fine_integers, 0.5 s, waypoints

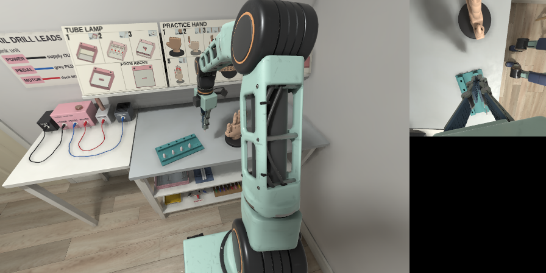R 551 20 159, 0 0 -100, -95 -32 0, 2. Camera -1 121 662, 68 -12 -72, -18 -98 0
55060,2049,15927,-25472,18342,25,231

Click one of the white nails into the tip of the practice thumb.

54546,-10710,26332,-25552,18231,25,0
